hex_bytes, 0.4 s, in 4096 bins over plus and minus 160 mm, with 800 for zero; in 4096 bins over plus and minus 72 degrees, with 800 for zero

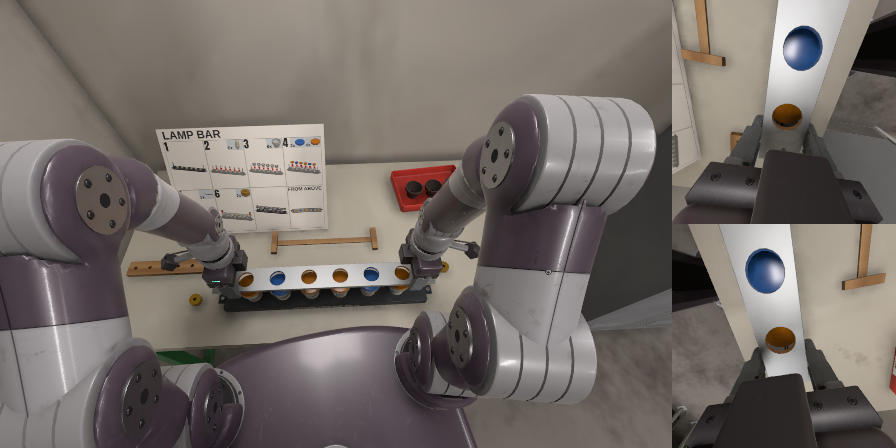R 178 633 289, 0 100 1, -5 -1 100, 56. L -229 633 270, 0 100 0, 5 0 -100, 56. Base. Camera 746, 0 83 56, 100 0 0

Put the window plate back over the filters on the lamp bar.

80080280C80080080083E80080280A800800800842800800800
